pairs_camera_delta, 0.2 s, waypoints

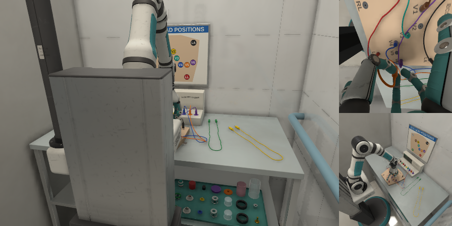R 4 32 1169, 6 96 27, 96 -13 26, 15, tips 0 -11 130, 112 -36 129, 12 17 142, -6 13 133, -110 -36 131. Base. Camera 570, -3 -94 -35

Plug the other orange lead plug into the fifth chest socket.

position x=+1 y=+37 z=+14 rotation rx=+0.5 ry=-2.2 rz=-1.4 grip=-15 thumb thumb_x=+0 thumb_y=+7 thumb_z=-6 index index_x=+2 index_y=-1 index_z=-2 middle middle_x=+0 middle_y=+0 middle_z=-1 ring ring_x=+4 ring_y=-10 ring_z=-8 little little_x=-2 little_y=-1 little_z=-2 | base forward=+0 left=+0 turn_left=+0.0
